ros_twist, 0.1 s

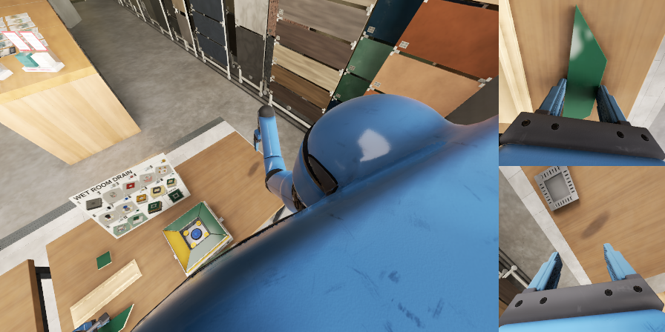R 487 -501 220, 0 0 -100, 28 96 0, 74. L 315 518 18, 0 0 -100, -100 10 0, 54. Base. Camera 83 -46 942, 41 -36 -84, -66 -75 0

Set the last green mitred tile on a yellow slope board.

right_twist: {linear: {x: 0.000, y: 0.000, z: 0.000}, angular: {x: 0.00, y: 0.00, z: 0.00}}
right_gripper: {position: 0.074}
left_twist: {linear: {x: 0.000, y: 0.000, z: 0.020}, angular: {x: 0.00, y: 0.00, z: 0.00}}
left_gripper: {position: 0.044}
cmd_vel: {linear: {x: 0.000, y: 0.000}, angular: {z: 0.00}}
